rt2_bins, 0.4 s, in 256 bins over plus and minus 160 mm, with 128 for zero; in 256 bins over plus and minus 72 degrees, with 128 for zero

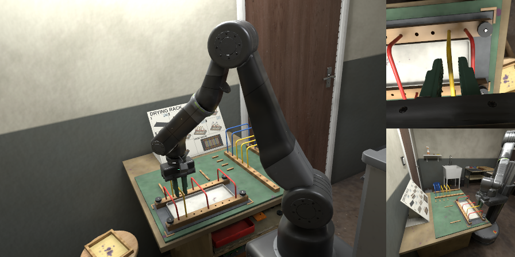R 410 229 132, 0 0 -100, 0 100 0, 20. Base. Camera -362 469 690, 86 -35 -37, -41 -91 -10

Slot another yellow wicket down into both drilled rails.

0 131 120 170 128 128 118 209 128 128 128
